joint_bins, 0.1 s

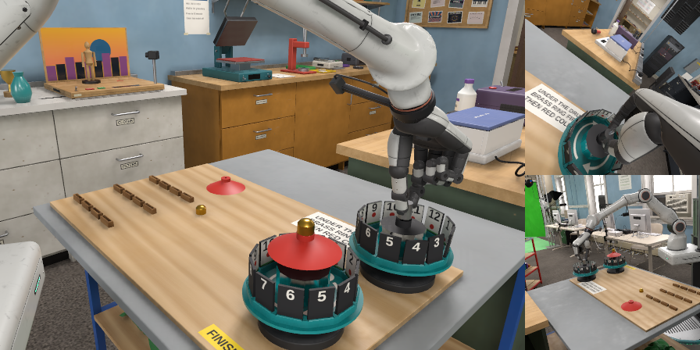R joints 0 38 76 15 41 -52, 809 78 163, -2 0 -100, 91 42 -2, 7, tips 20 47 176, 22 86 178, 10 63 99, -14 59 88, -31 58 79. Torso joints 518. Base. Camera 335 -515 465, 29 89 -34, 95 -31 2

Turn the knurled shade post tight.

128 128 128 128 128 128 23 128 126 128 128 130 128 128 128 128 128 128 128 128 128 128 128 128 128 128
